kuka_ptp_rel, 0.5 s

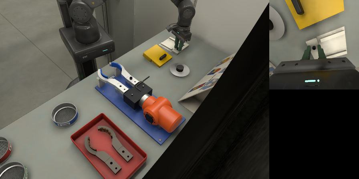R joints -58 50 81 0 48 -30, 404 418 31, 0 0 -100, -100 3 0, 24. Torso joints 436. Base. Camera 1059 -277 723, -55 34 -76, 51 86 2

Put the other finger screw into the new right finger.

PTP_REL {A1 0.05, A2 0.02, A3 -0.10, A4 0.00, A5 0.17, A6 -0.05}
GRIP(13.5)
